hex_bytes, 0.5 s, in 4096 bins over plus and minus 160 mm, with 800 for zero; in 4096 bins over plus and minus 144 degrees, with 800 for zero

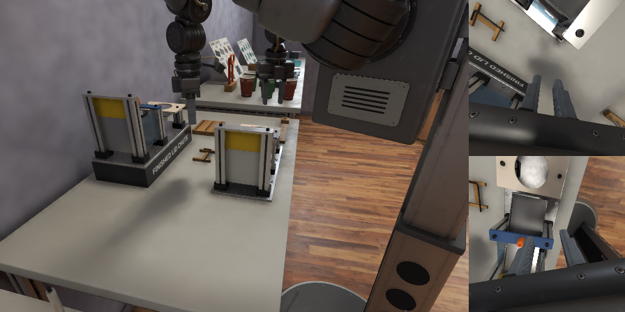R 126 259 871, 0 100 0, 98 0 17, 41. L -117 267 722, 0 100 0, 19 0 -98, 20. Base. Camera 1301, 0 47 88, 100 -1 0

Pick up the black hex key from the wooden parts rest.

8799836F0802801800A1A95740CBCE8027FE671D09800800800
